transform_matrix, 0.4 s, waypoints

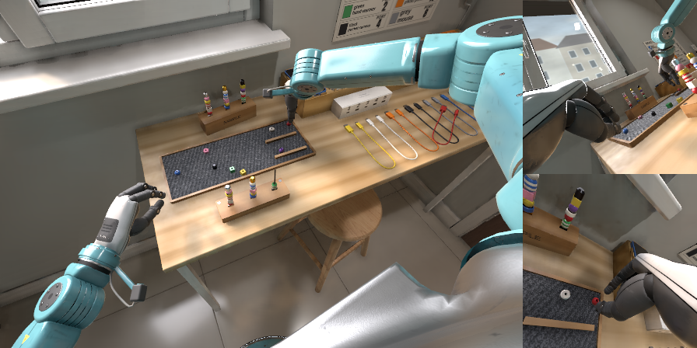R 623 -387 47, 0 0 -100, 87 -49 0, 8, tips 15 30 125, 15 63 125, 6 44 74. L 519 21 55, 50 -64 -59, -54 30 -79, 2, tips 15 -38 124, 21 -55 125, 4 -56 125. Base. Camera 166 -36 523, 52 -29 -80, -49 -87 0
right matrix: 0.495 0.869 -0.001 0.623 0.869 -0.495 -0.001 -0.387 -0.001 -0.001 -1.000 0.047; gripper: 0.008; thumb: 0.015 0.030 0.125; index: 0.015 0.063 0.125; middle: 0.006 0.044 0.074
left matrix: -0.680 -0.541 0.495 0.519 -0.707 0.302 -0.640 0.021 0.197 -0.785 -0.587 0.055; gripper: 0.002; thumb: 0.015 -0.038 0.124; index: 0.021 -0.055 0.125; middle: 0.004 -0.056 0.125
base: 0.000 0.000 0.000

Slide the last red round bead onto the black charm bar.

right matrix: 0.494 0.869 -0.001 0.625 0.869 -0.494 -0.002 -0.389 -0.002 0.000 -1.000 0.018; thumb: 0.015 0.031 0.124; middle: 0.006 0.043 0.074
left index: 0.021 -0.056 0.125
